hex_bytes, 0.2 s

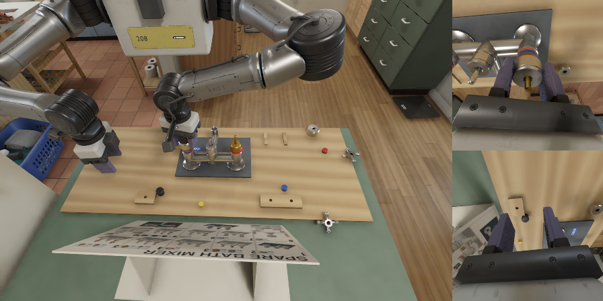R -336 475 356, 0 100 0, -4 0 100, 46. L -145 499 439, 0 100 0, -95 0 30, 40. Base. Camera 1485, -4 78 62, 100 5 0

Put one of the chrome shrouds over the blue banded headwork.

80080080080080080083F8058038438008008009F3800800800
